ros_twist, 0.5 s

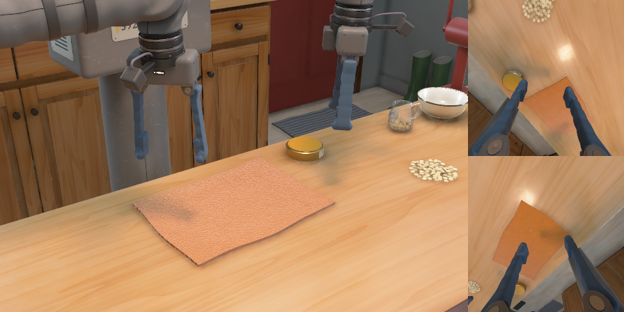R 412 -159 143, -2 4 -100, -75 -66 -1, 82. L 482 161 146, -2 -4 -100, 72 -69 1, 82. Camera 1115 -589 548, -70 55 -46, 62 78 -1

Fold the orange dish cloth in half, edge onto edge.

right_twist: {linear: {x: 0.012, y: -0.001, z: -0.081}, angular: {x: 0.02, y: 0.01, z: -0.71}}
right_gripper: {position: 0.070}
left_twist: {linear: {x: -0.062, y: -0.103, z: -0.081}, angular: {x: -0.03, y: 0.04, z: 0.67}}
left_gripper: {position: 0.070}
